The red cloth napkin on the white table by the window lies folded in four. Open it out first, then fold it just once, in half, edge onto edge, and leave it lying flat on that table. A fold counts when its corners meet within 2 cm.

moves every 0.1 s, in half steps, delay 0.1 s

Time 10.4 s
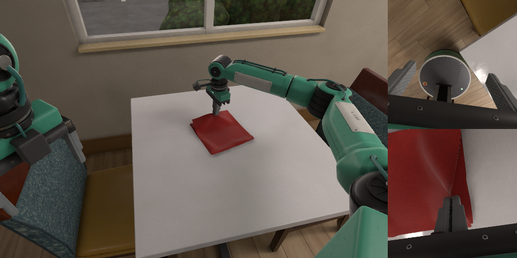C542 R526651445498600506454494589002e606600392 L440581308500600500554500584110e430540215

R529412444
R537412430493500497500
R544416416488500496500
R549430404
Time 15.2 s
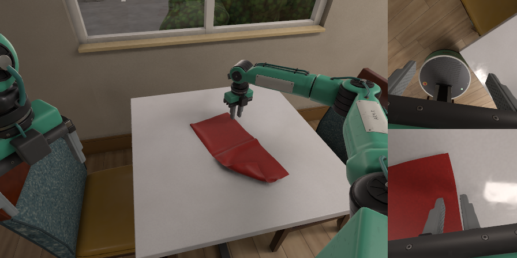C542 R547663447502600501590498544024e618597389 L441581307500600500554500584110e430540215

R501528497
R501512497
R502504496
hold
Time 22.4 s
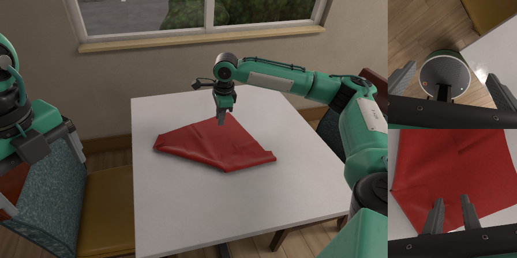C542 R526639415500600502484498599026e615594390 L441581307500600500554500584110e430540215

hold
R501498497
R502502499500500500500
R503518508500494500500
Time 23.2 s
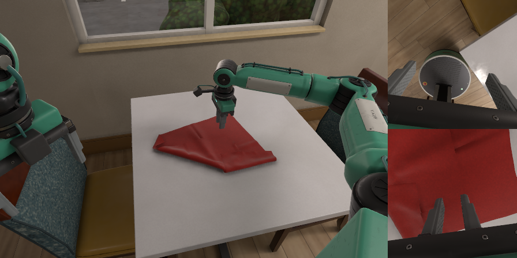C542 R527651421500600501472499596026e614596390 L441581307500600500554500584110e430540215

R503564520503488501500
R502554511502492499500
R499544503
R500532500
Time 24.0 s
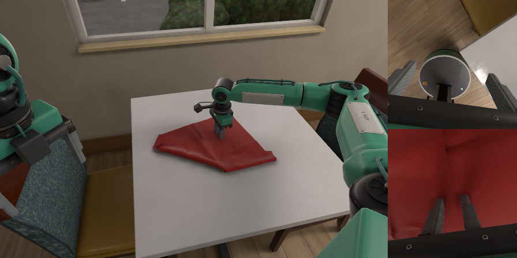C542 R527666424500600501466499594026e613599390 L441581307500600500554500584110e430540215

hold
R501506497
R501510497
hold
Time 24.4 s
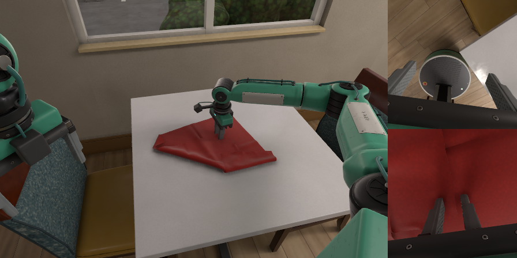C542 R527666424500600501466499594026e613599390 L441581307500600500554500584110e430540215

hold
hold
R501506497501500502492
R501504494501500502484
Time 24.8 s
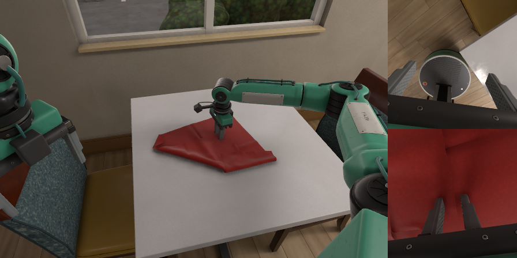C542 R527666424500600501466499594024e613599390 L441581307500600500554500584110e430540215

hold
R501504494502500499497
R503504493
R503504493500500500495
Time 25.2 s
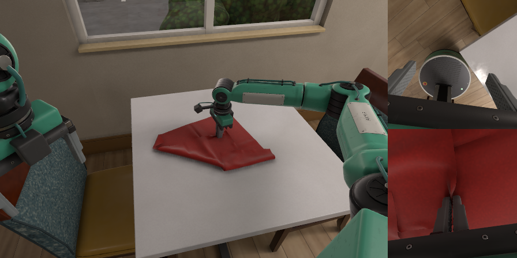C542 R527666423500600501466499594004e613599390 L441581307500600500554500584110e430540215

R503504493
R503502493
R503502493
R503498493
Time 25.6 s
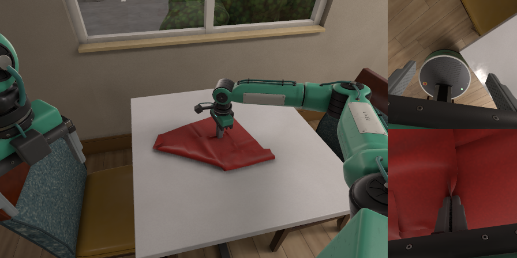C542 R527666422500600501466499594002e614599390 L441581307500600500554500584110e430540215

R503484493
R502466496
R501452494
R502452492
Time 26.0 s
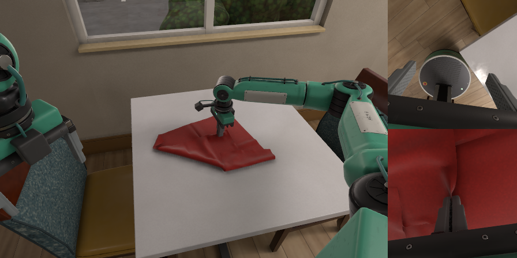C542 R528661422500600501466499594002e615598390 L441581307500600500554500584110e430540215

R503470493
hold
hold
hold
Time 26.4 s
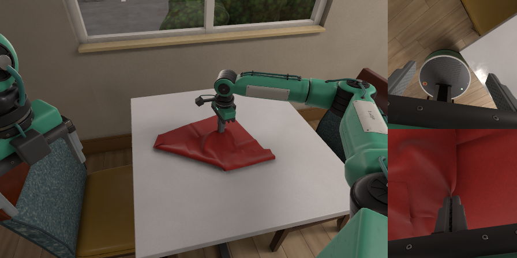C542 R528657421500600501466499594002e615597390 L441581307500600500554500584110e430540215

R493474488502508499500
R484448477501516497500
R480430463501522497500
R478424450501528497500
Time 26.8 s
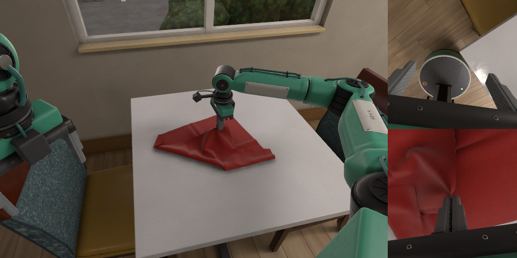C542 R525648417501600502476499597002e613596390 L441581307500600500554500584110e430540215

R477422437502532496500e473488510
R477424425501534494500
R475432414501538494500
R474444408504544495500
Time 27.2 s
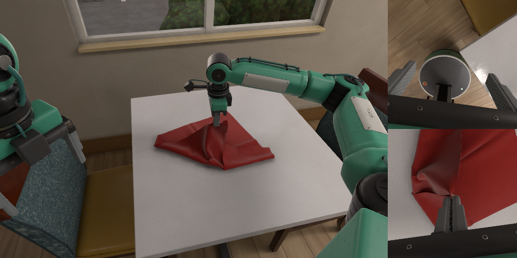C542 R520632402505600503502497600002e608594392 L441581307500600500554500584110e430540215

R469458401506546494500
R467472398506548494500
R463492396507550496500e427500512
R461510399507552496500e426490510
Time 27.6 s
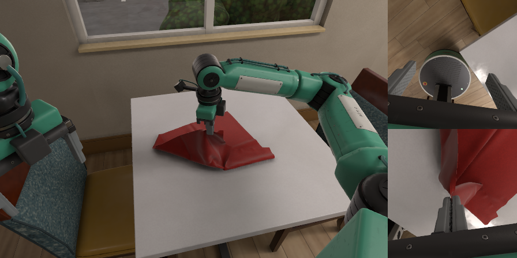C542 R512627380510599506537491592002e595594395 L441581307500600500554500584110e430541215

R464522412505546497500e433488506 Le499496503
R468526426506540499500e441486504 Le499492503
R476526442504532500500e452488502
R484520458502522499500e462502500
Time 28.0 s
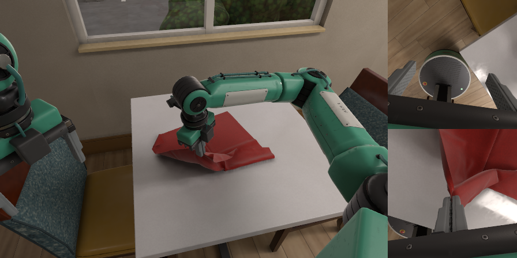C542 R505632364514599508563486576002e582591396 L441581307500600500554500584110e430540215

R491508478502512499500
hold
R501498497
hold
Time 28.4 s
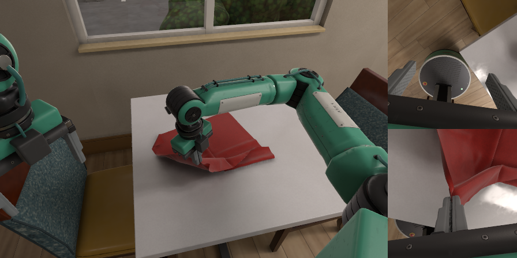C542 R504633362514599507567485573002e579592396 L441581307500600500554500584110e430540215

hold
hold
hold
R501498497
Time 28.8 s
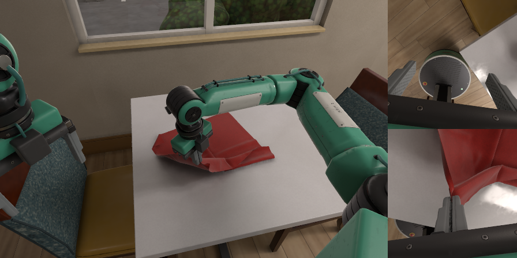C542 R504634362514599507567485573002e579592396 L441581307500600500554500584110e430540215

hold
hold
hold
R500500496500502500500
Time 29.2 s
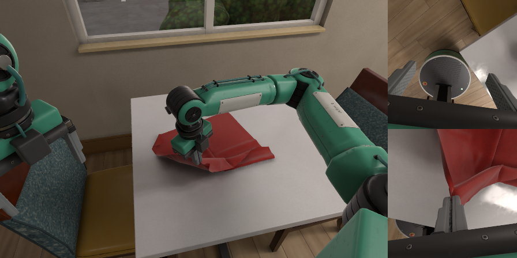C542 R504634362514599507567485573002e579592396 L441581307500600500554500584110e430540215

R495514484500508500500
R490532473503514501500
R484548463504518500500
R480558456506522499500
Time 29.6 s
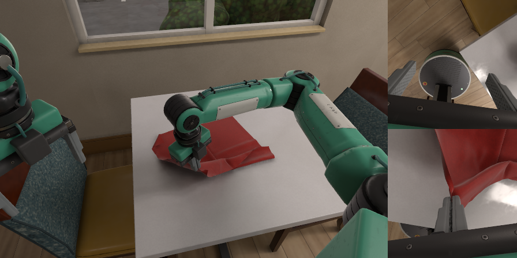C542 R502640357515599508573484566002e575594396 L441581307500600500554500584110e430540215

R479566452506526499500
R479572452506526499500
R480566461504522500500
R483558468506518501500
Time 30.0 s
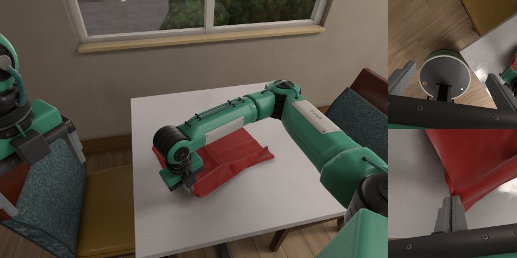C542 R497655348518598509584480551002e564602394 L440581307500600500554500584110e430540215

R487546475504514502500e470520490
R491534482503512501518
R493518488
R494506494500502500530
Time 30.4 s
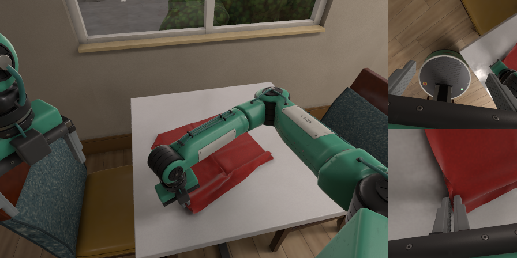C542 R495663344519598509588479543020e559606392 L441581307500600500554500584110e430540215

R492496495
R492486495
R494464494
R500444496
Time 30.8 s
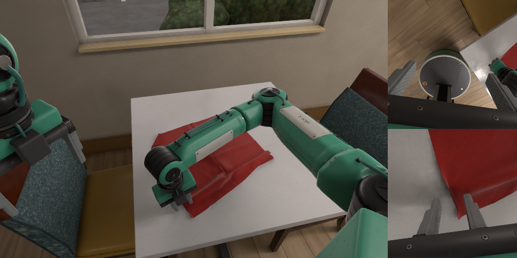C542 R493660344519598509588479543036e558605392 L440581307500600500554500584110e430540215

R517442494
R536448494500500500496e522464510
R549448495e532452510
R553444495e537440510
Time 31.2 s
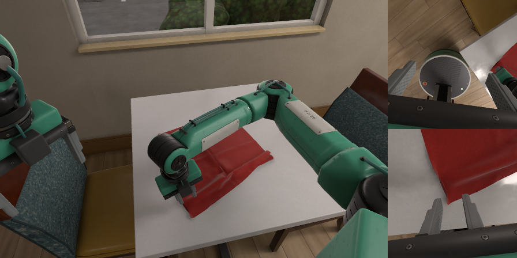C542 R500648343518598509588479543032e562597394 L441581307500600500554500584110e430540215

R545452493e530452507
R534464493e522476505
R520478497e510494501
hold
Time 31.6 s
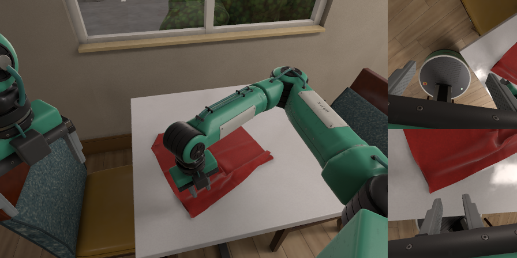C542 R507641342518598509588480543032e568590395 L441581307500600500554500584110e430540215

hold
hold
R520502513501512502497
R542506533502526503500
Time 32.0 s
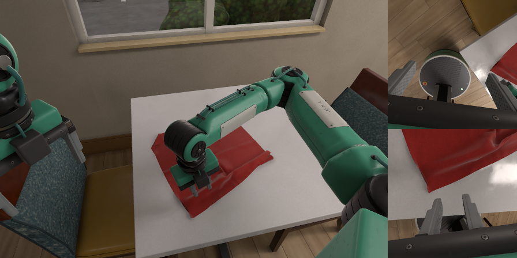C542 R509641343519598509590479539029e571590396 L440581307500600500554500584110e430540215

R558510551501538506500
R566512560503546508500
R574514567504552510500
R579514571504554510500
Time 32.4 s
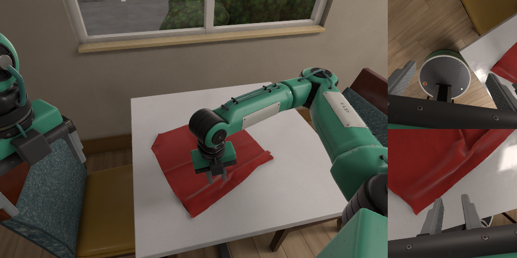C542 R523644356515599504599485507029e597592395 L441581307500600500554500584110e430540215

R582514571504554510500
R581514570504554510497
R580514573504556510500
R580514573503556508500
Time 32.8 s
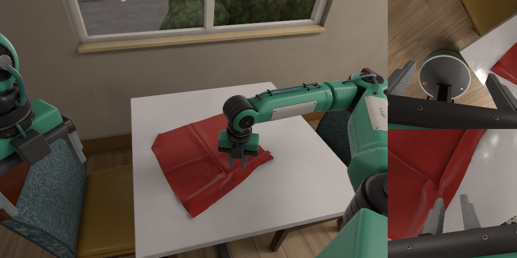C542 R540648372509600501594492466026e627591385 L441581307500600500554500584110e430540215

R580514573503554508500
R578514572504554510500
R571512564503548508500e569494448
R563510555503542508500e552502456
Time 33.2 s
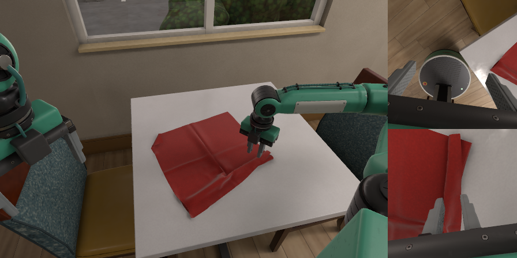C542 R557651387502600500573498432026e646588372 L441581307500600500554500584110e430540215

R548506543503532505500
R535504530502524503500
R518502514
R507498503502504499500
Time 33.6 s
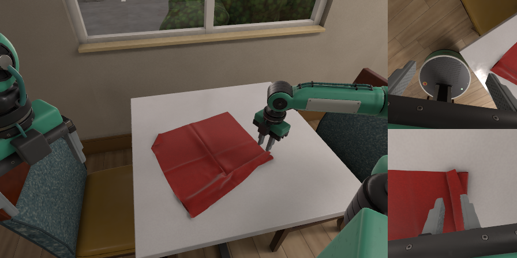C542 R565653395499600501559501420026e653588366 L441581307500600500554500584110e430540215

hold
hold
R495522496501500502500
R493544493504500502500
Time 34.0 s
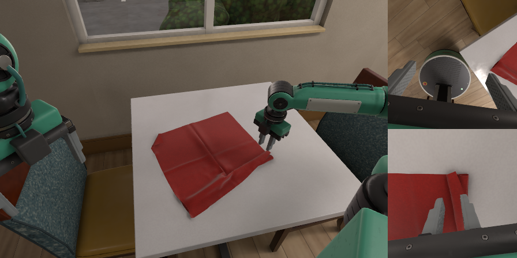C542 R565655395499600501559502419026e652588366 L441581307500600500554500584110e430540215

R493550493
R496546493
R498536497501500502500
R501526497
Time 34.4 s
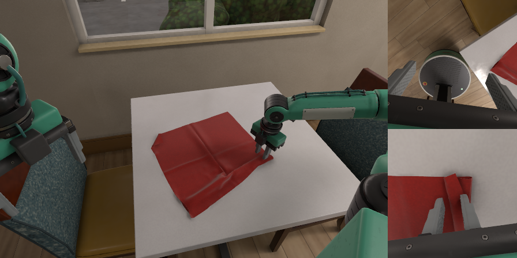C542 R563665394498600503559503419026e651587368 L441581307500600500554500584110e430540215

R501514497
hold
hold
hold
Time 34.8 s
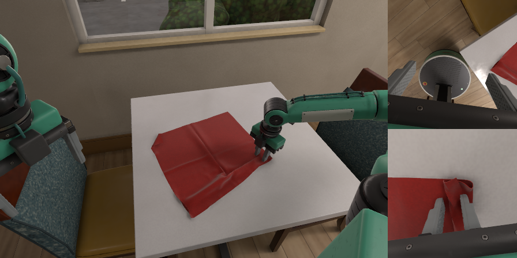C542 R564666394498600503559503419025e650587368 L441581307500600500554500584110e430540215

R501504497501500502491
R502504496501500502484
R502504496
R502504496502500499497
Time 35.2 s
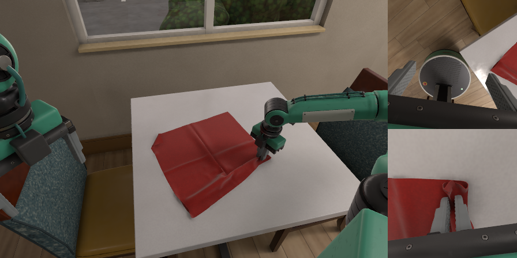C542 R564666393498600503559504419009e651587368 L441581307500600500554500584110e430540215

R504504495
R502504496500500500495
R504504495
R504504495
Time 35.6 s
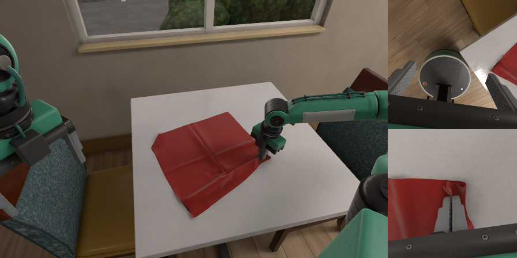C542 R564666393498600503559504419002e651587367 L441581307500600500554500584110e430540215

R503502493
R503498493
R504484495
R504468495e507506493
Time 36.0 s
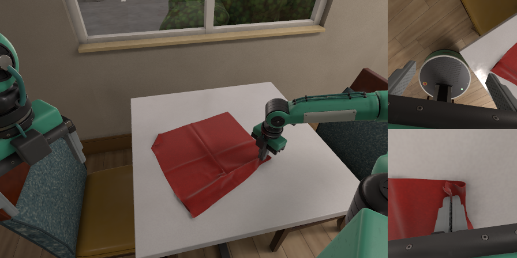C542 R565665392498600503559503419002e652587367 L441581308500600500554500584110e430540215

R503462493
R505466492
R503480493
hold
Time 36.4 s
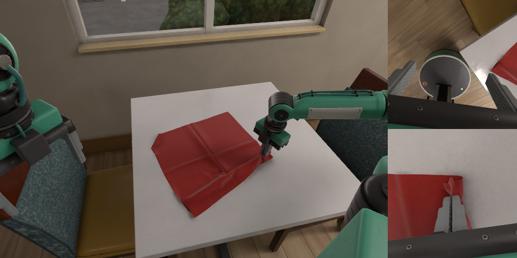C542 R565659391498600503559504419002e654587365 L441581307500600500554500584110e430540215

hold
hold
R501496497
R505496490500504500500
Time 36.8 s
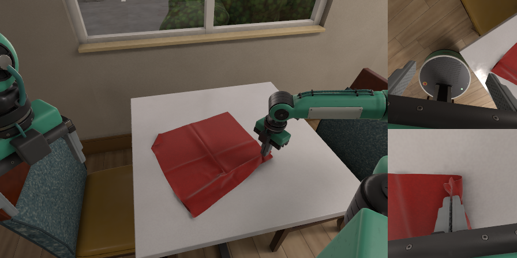C542 R565659391498600503559503419002e654587365 L441581307500600500554500584110e430540215

R516498476499510498500
R524504466496514498500
R527508460496518498500
R526512463497518499500
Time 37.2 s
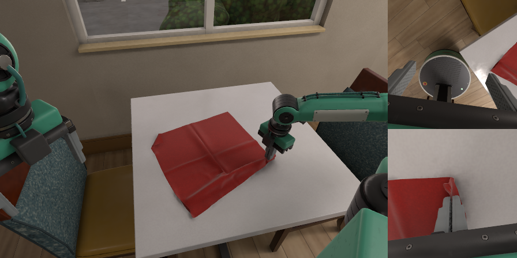C542 R569660385500600501550501414002e657586361 L441581307500600500554500584110e430540215

R521514470499514498500e514500484
R513510480499508498500
R505504490
hold
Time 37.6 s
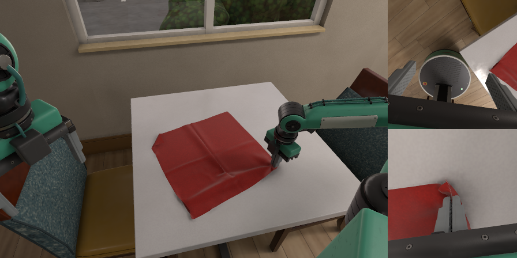C542 R572663381501600500545500410002e659586358 L441581307500600500554500584110e430540215

hold
hold
R501508497504500502500
R501516494505500504513
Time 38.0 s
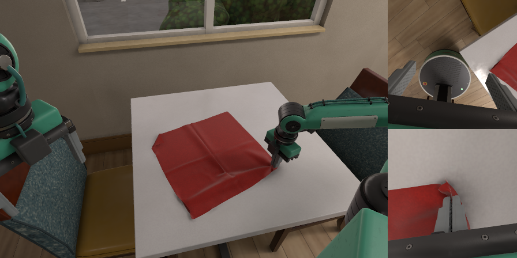C542 R572663381500600501545501411002e659586358 L441581307500600500554500584110e430540215

R505514490504500502500
R509510485503502501518
R510504482
R507500481500500500514
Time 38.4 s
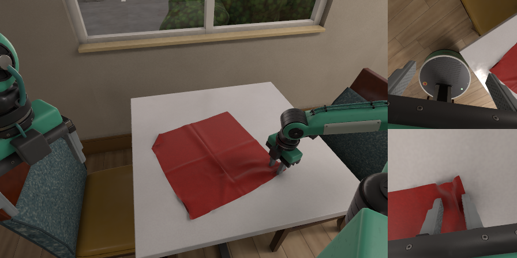C542 R574666378499600503544503410030e661585356 L441581307500600500554500584110e430540215

R508498483
R508494483
R506480487
R501464494500500500497
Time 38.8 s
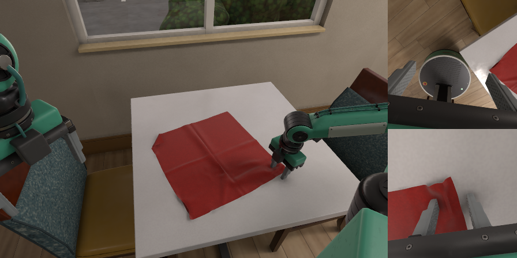C542 R575665375499600503544503410044e662584354 L441581307500600500554500584110e430540215

R491456512500496500500e499510503
R483452529497492499495
R469446545496490498500
R452444556496486498497
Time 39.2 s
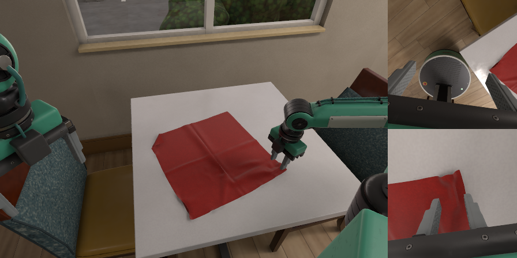C542 R572654382499600501548501413037e660586357 L441581307500600500554500584110e430540215

R427458553499480498500
R407478544500478500500
R395494535500476500500
R390502531500476500500
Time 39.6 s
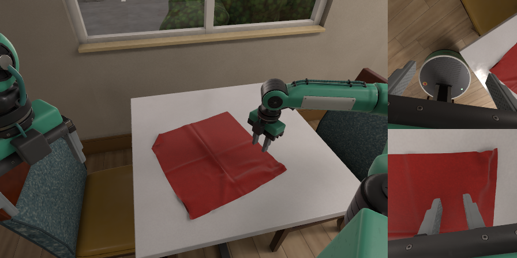C542 R553649392500600500562500422034e643588374 L441581307500600500554500584110e430540215

R390504528500476500500
R390504528500476500496
R390504528501476502500e390512554
R390504528501476502500e389506545
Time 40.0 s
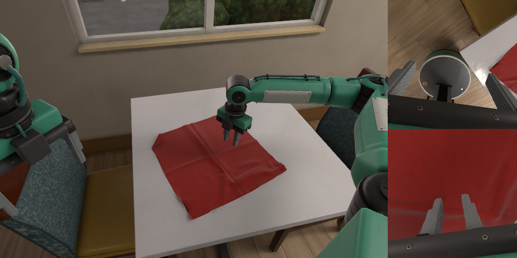C542 R529651400501600499575499434030e620592388 L441581307500600500554500584110e430540215

R390504528503476501500
R390504528502476499497
R393506529500476500500
R393506529501476502500
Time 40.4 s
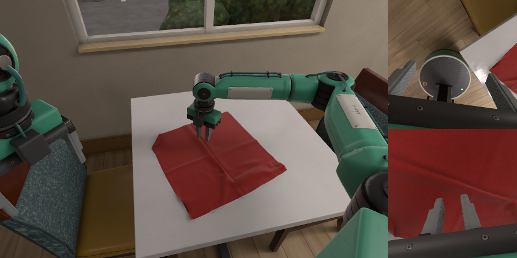C542 R504652407502600499586498449027e595594395 L440581307500600500554500584110e430540215

R393506529501476502500e385502508
R393504529501476502500
R404502527501478502500
R419502522501482502497
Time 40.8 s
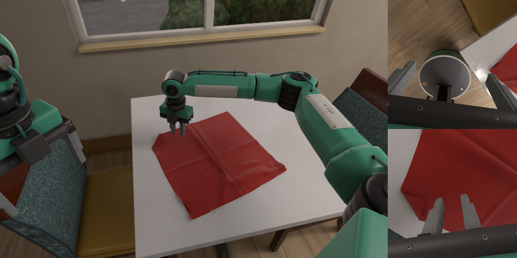C542 R481653414502600499594498465027e571595395 L440581307500600500554500584110e430540215

R438502517501486502500
R455500511503490501500
R477498505
R494498501
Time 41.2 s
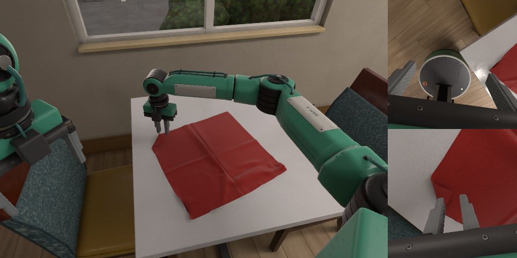C542 R471654417502600500596498473024e560595394 L440581307500600500554500584110e430540215

R503498501500500500500
hold
hold
hold
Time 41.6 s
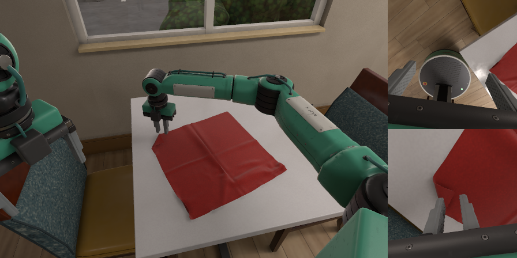C542 R471654417502600500596498473024e560595394 L441581307500600500554500584110e430540215

R497518492
R494538487501500502500
R496546486
R498540489
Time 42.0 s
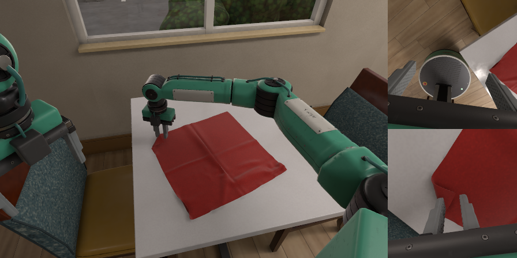C542 R470661415501600500596499473024e559599393 L440581307500600500554500584110e430540215

R499534494e491510496
R501526497
R501512497
hold
